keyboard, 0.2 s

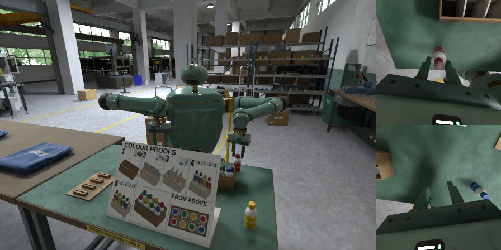R -146 412 939, 0 100 0, -100 0 -6, 45. L 260 481 945, 0 100 0, -86 0 52, 36. Base. Camera 1432, 0 31 95, 100 1 0

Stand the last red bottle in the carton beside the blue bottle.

L> f1 x4
